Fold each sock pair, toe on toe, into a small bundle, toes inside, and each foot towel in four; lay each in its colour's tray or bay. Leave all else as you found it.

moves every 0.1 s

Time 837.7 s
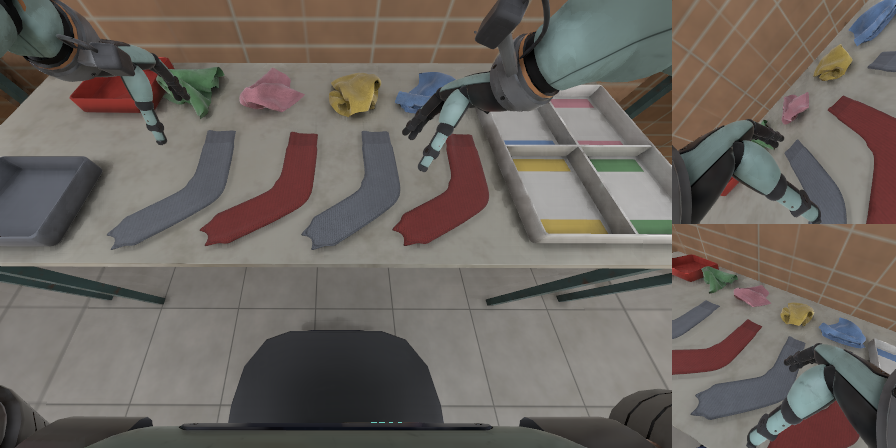C563 R525556314447581474505534594080t513490603i518589604m503590605e615520273 L435555331500600500499500400081t513510603i518411604m503410605e374533270 E500549

R464479493470517541500e503517503
R468469500465520544500e503520503
R475460510459523547500e503520502
R485455522454527549500e504524501
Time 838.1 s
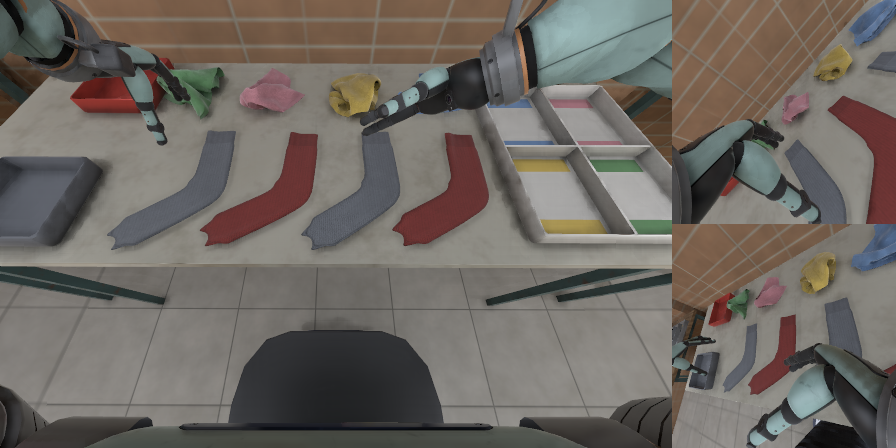C563 R509541315405513472492577563080t513490603i518589604m503590605e616527274 L435555331500600500499500400081t513510603i518411604m503410605e374533270 E500549

R500454536449529551500e505525499
R517458550445530553500
R534468561443531554500
R549482569441532555500
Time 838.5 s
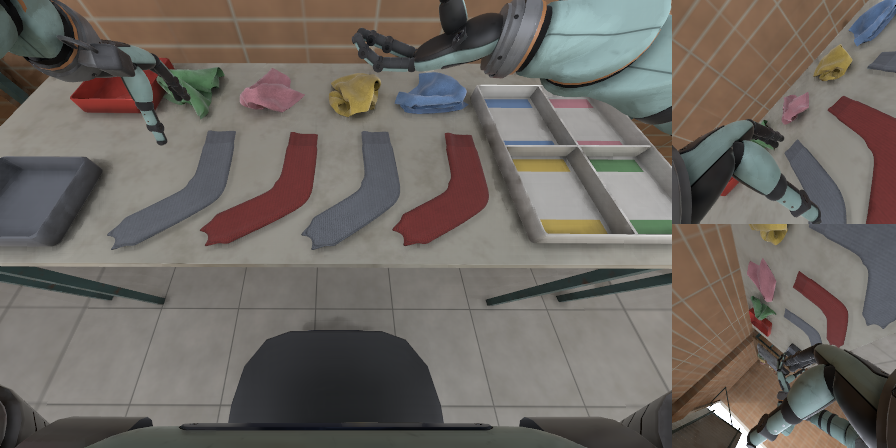C563 R516521338428441537439579507080t513490603i518589604m503590605e618538274 L435555330500600500499500400081t513510603i518411604m503410605e374533270 E500549

R562499570441532556500
R570514565444532557500
R571526555448531555500
R567534544451531554500
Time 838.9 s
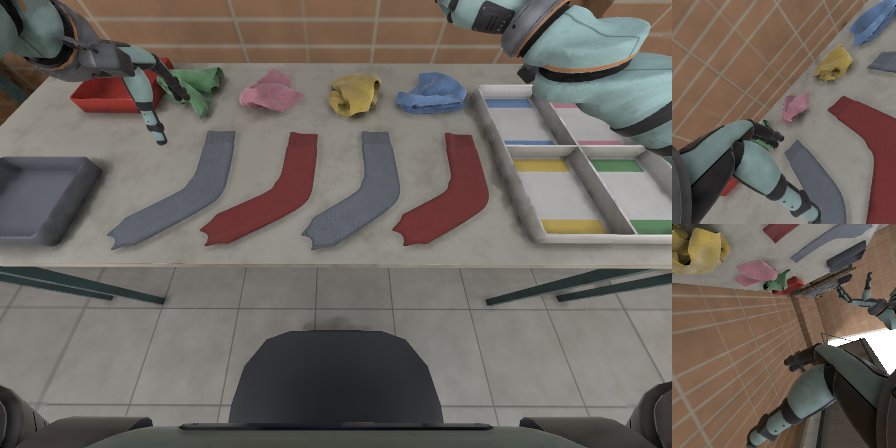C563 R547527369505475597400507507080t513490603i518589604m503590605e619544272 L435555330500600500499500400081t513510603i518411604m503410605e373533270 E500549

R560539530455531552500
R550541517459530548500
R539541506462529544500
R529538497464528540500
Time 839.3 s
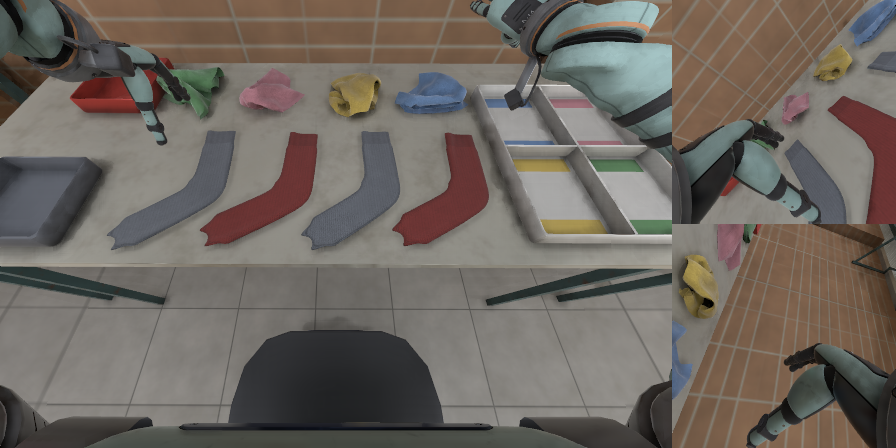C563 R571548377536553577431460560080t513490603i518589604m503590605e617547274 L435555330500600500499500400081t513510603i518411604m503410605e373533270 E500549

R520534490467526535500
R513529485471523530500e493504508
R507524483474520525500e493505508
R504519483477518521500e494502507
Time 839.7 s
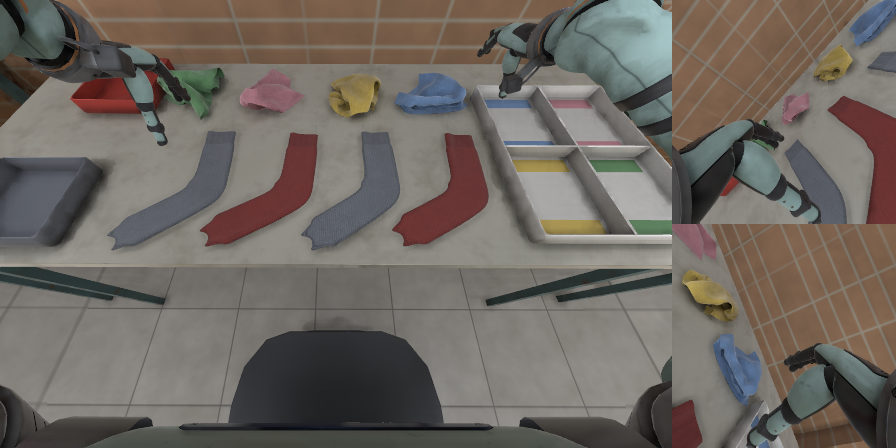C563 R577562372523590537472469591080t513490603i518589604m503590605e616548276 L435555331500600500499500400081t513510603i518411604m503410605e373533270 E500549

R501515483480515516500e495501506
R500510485483511512500e495501506
R499506488487508509500e496502505
R499503491491506506500e497502503
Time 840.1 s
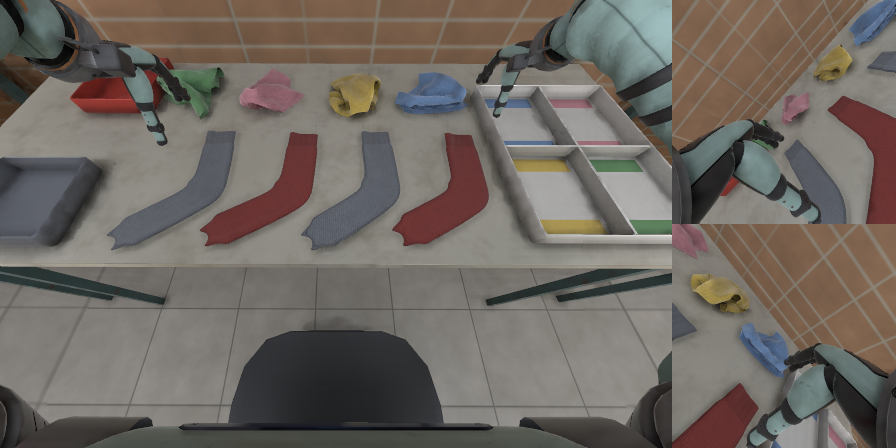C563 R577569364505600507497493600080t513490603i518589604m503590605e614549278 L435555330500600500499500400081t513510603i518411604m503410605e373533270 E500549

R500501494495504503500
hold
hold
hold
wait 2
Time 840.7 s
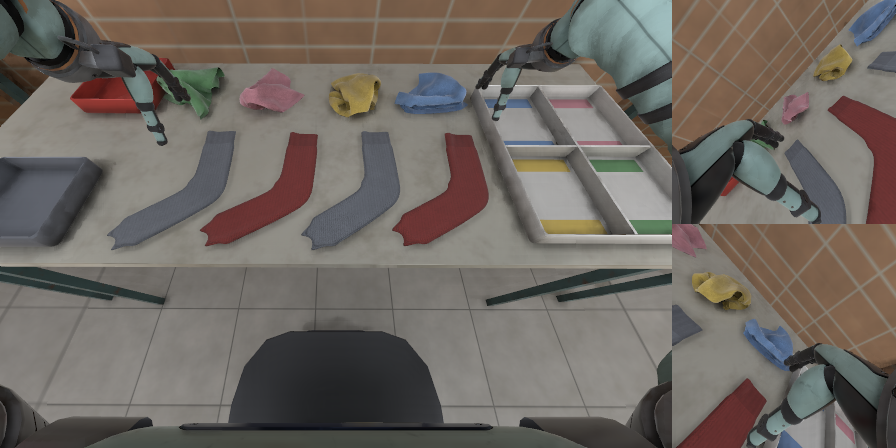C563 R577571362501600500502500600080t513490603i518589604m503590605e614548278 L435555330500600500499500400081t513510603i518411604m503410605e373533270 E500549

R499497498
R499496497
R500497498
hold
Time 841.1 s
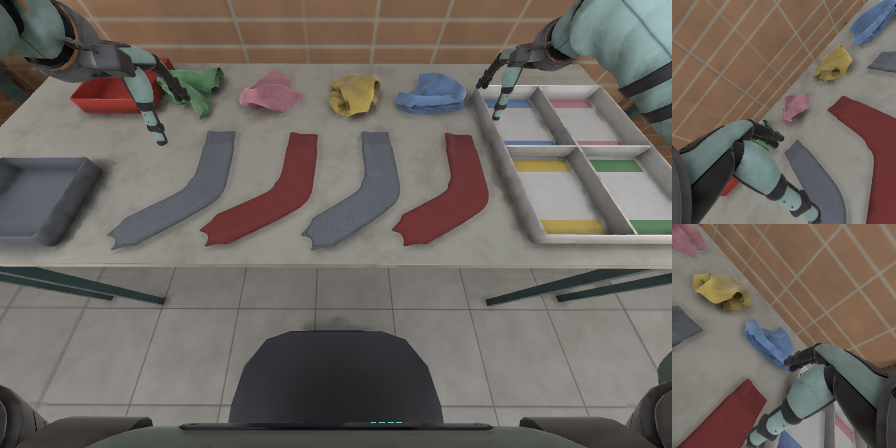C563 R577570362501600500502500600080t513490603i518589604m503590605e614548278 L435555330500600500499500400081t513510603i518411604m503410605e373533270 E500549

hold
R501503500t500501500i500499500m500498500 L521504495500506500500t500499500i500501500m500502500
R502508501t500505501i500497501 L541509491500512500500t500496501i500503501
R502511503t500502500i500499500m500498500 L547510491500515500500t500485504i500509503m500506501
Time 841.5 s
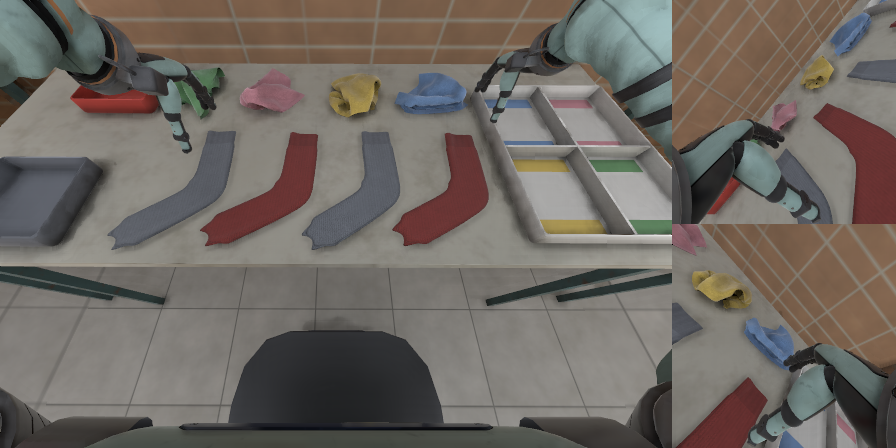C563 R577573363501600500502500600080t513492604i518587605m503588605e614549278 L447558328500600500487500401081t513508604i518413605m503412605e377535276 E500549

R502511503t500507501i500495501 L547510491500515500500t500495501i500506501m500504500
R501510502t500510502i500493502m500497501 L547510489500515499500t500498500m500505500
R501509502t500503500i500496500m500497500 L548510488500514499500t500498500m500501500e528518529
R501509501t500501500i500499500m500499500 L547509489500514499500t500486501i500507501m500504500e532518528
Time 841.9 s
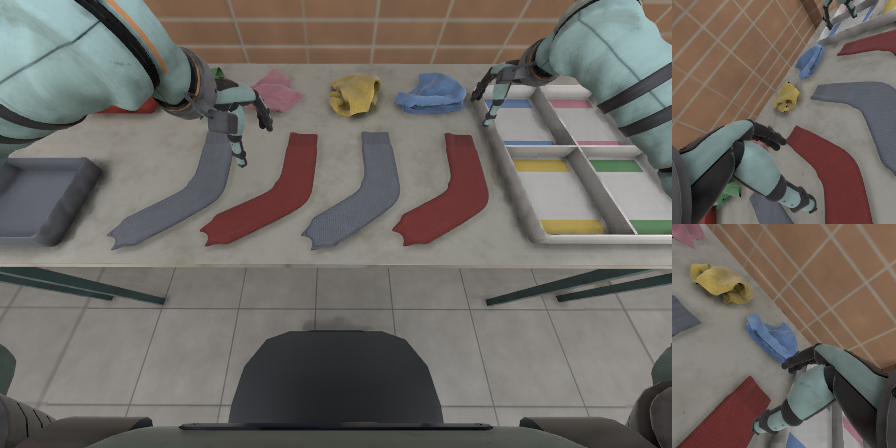C563 R578577364501600500502500600071t513499605i518582606m503586606e613552278 L465563324500600500468500405072t513502605i518419606m504417605e388541288 E500549

R501510501500500501500t500504500i500498500m500499500 L547510490500515499500t500498500i500503500m500504500e533517525
R501510502t499500500i500499500m500496500 L547511490501515500500t500500499m500504500e534518523
R502510502t500504500i500498500m500498500 L547513490500515499500i500500499m500505500e536520520
R502509502t500513501i500492501m500496500 L546514489500514499500t500500499i500501499m500505500e536521517
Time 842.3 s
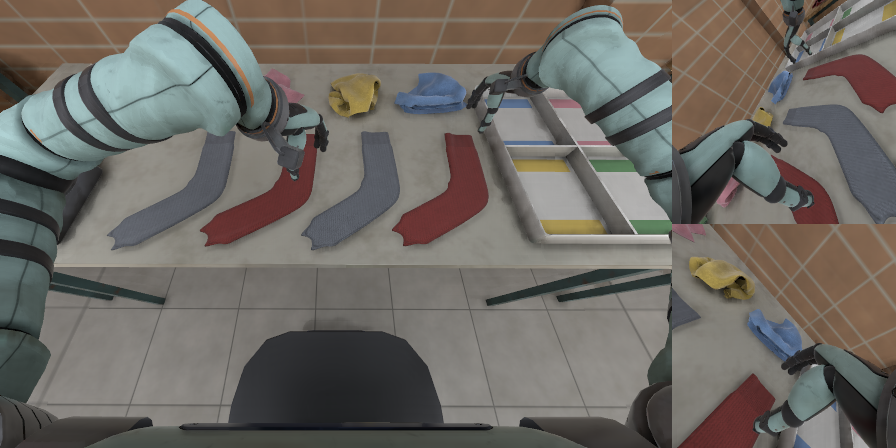C563 R579583365500600500502500600067t513501605i518580606m503583605e613555277 L489569320500600499445499417063t513498605i518423606m504422606e403548299 E500549

R502509502t500501500i500498500m500497500 L545514487500514499500t500498500i500503500m500505500e537522514
R501509502i500498499m500495499 L544513487500515499500t500496500i500504500m500505500e537521511
R500510502t500496499m500495500 L543512489500514499500t500496500i500505500m500504500e536520507
R501510502t500499499i500498499m500495500 L539515491501511499500e533521504
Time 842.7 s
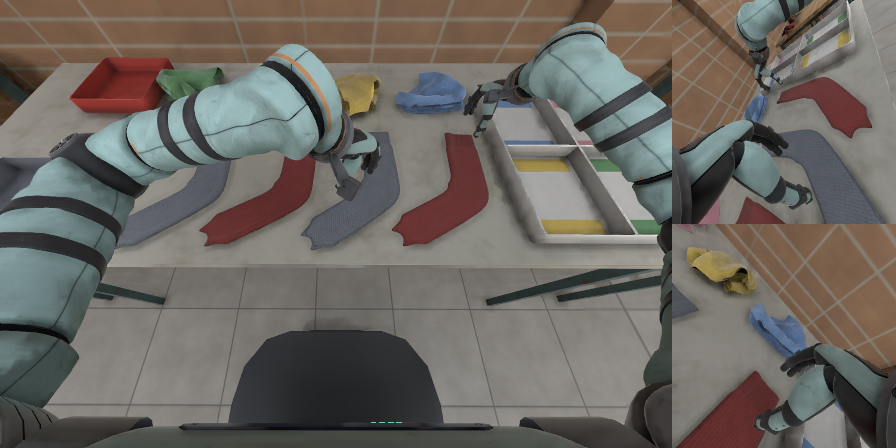C563 R579588367500600500502500600061t513503605i518576605m504577605e612557278 L508576314500600499429499430054t513494605i518428605m504428606e420555304 E500549

R502509502t500506500i500497500m500498500 L534519492501508499500t500496500m500502500e529522500
R501509502t500501500m500498500 L531522492500507499500t501487499i500508500m500506499e527523498
R500508502t500504500i500496500m500498500 L530522492500507499500t500497500i500502500m500502500
R501510502t501511500i500491500m500495500 L530523493500506499500t500496500i500504500m500502500
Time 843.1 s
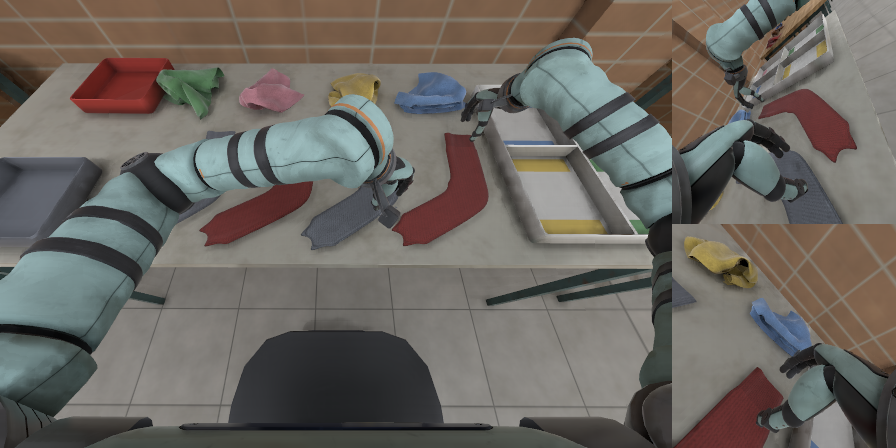C563 R580593368500600500502500600054t513507605i518572605m504574605e611560278 L523586311500600500421499439042t513487605i518432605m504432605e433564304 E500549

R501509502t500503500i500496500 L529522494500506499500t499503500i500499500m500499500
R501509501t500502500i500497500m500498500 L530522494500507499500
R501509501t500507499i500494500m500495500 L530522493501507499500m500501500
R500509502t500499500i500499500m500499500 L530522494501506499500
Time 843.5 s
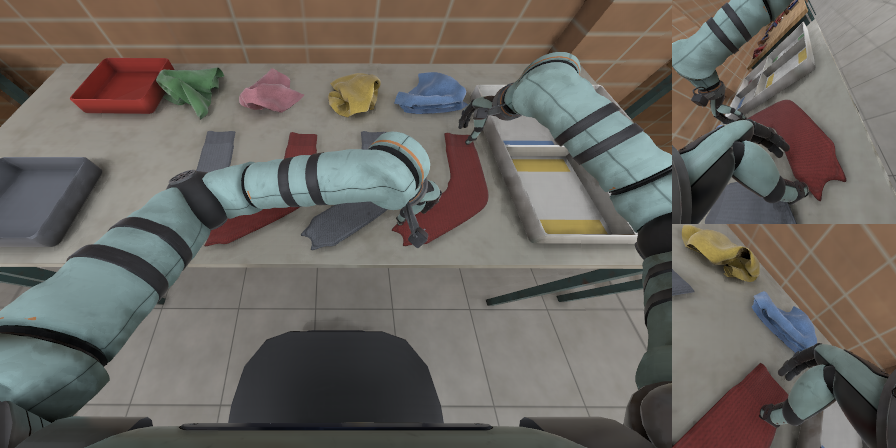C563 R581598370500600500502500600041t513514605i518565605m504569605e610562278 L537596308500600500415500447045t512489604i518432605m504432605e445570301 E500549

R500509501t500504500i500498500m500498500 L526519496500506499500
Rt500497500i500503500m500499500 L515512497
R499500499 L504503499
hold
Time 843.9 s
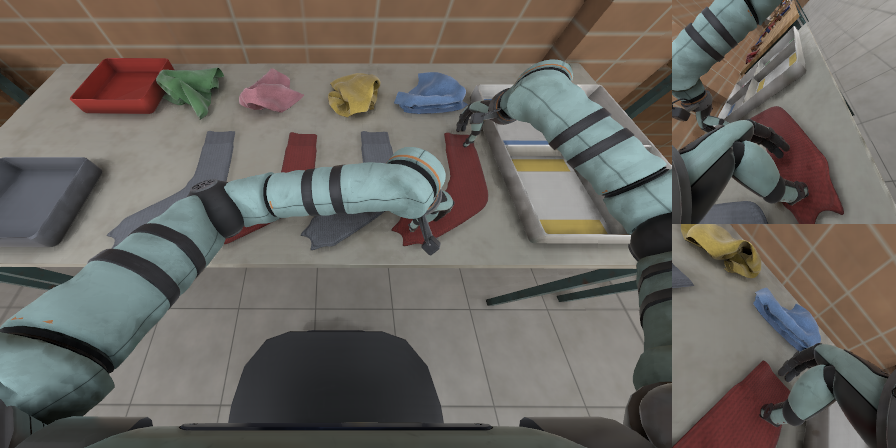C563 R581601370500600500502500600042t513513605i518567605m504568605e609563278 L543601307500600499413500451045t512489604i518432605m504433605e451573299 E500549

hold
Rt500499500
hold
L498498499
L498497499
hold
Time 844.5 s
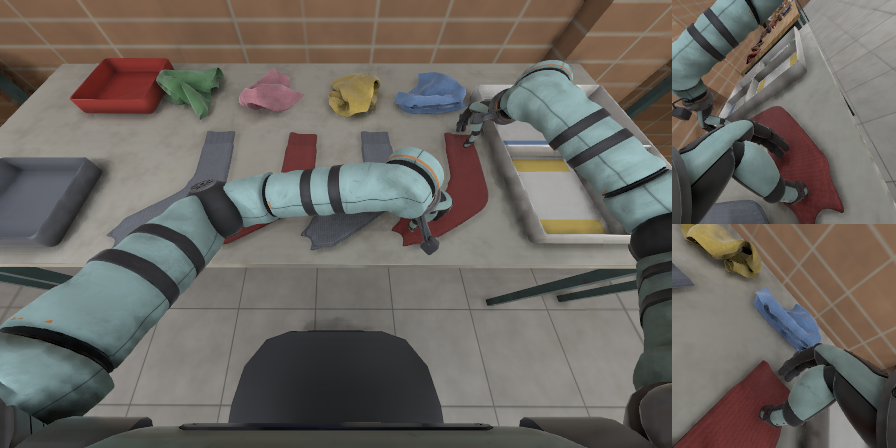C563 R581601370500600500502500600044t513511605i518567605m504568605e610563278 L543601307501600499413500451045t512489604i518432605m504433605e450573299 E500549

hold
hold
R500500499 L499501499
R500503499 L499504500
R499505499 L498505500
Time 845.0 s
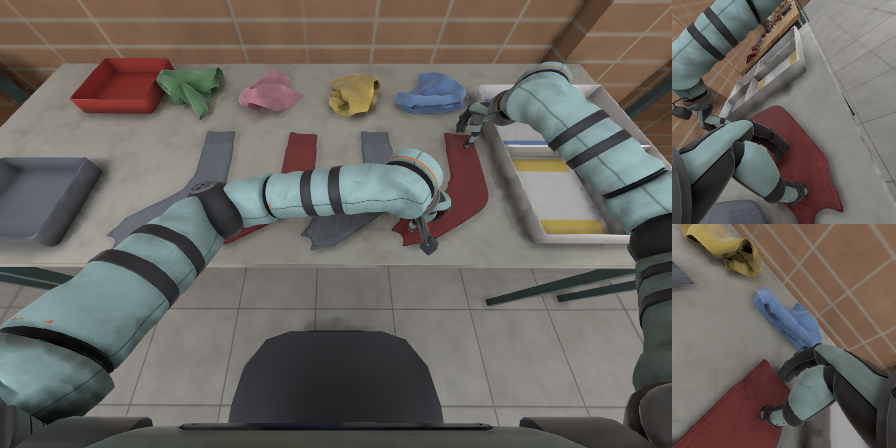C563 R581602370500600500502500600044t513511605i518567605m504568605e609564278 L543602307501600499413500451045t512489604i518432605m504433605e450574299 E500549

R498504499 L498505499
R498504499 L498505499
R499504499 L498504499
L498502499
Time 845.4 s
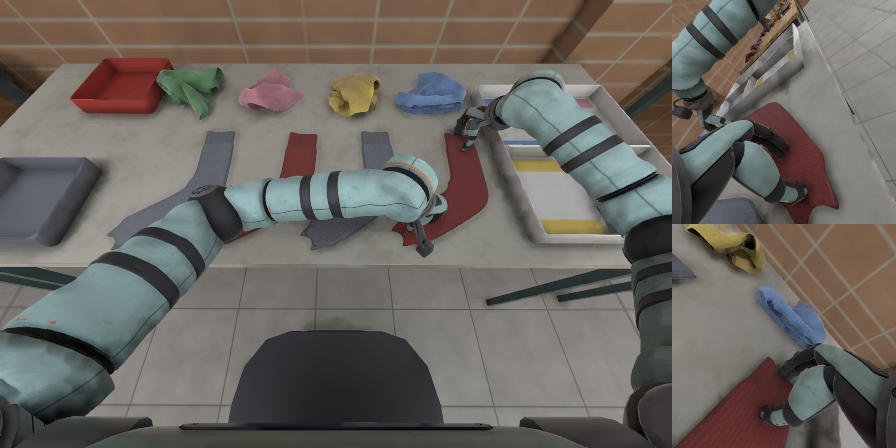C563 R581604370500600500502500600044t513511605i518567605m504568605e609565278 L542604307501600499413500451045t512489604i518432605m504433605e449575298 E500549

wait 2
R499500499 L500499500
R499501500t500503500i500497500m500497500 L500500499t500497500i500503500m500503500
Rt500505500m500499500 Lt501494500m500502500
R500501499t501513498i500492499m500496499 L499500499t501486498i500509499m500504499
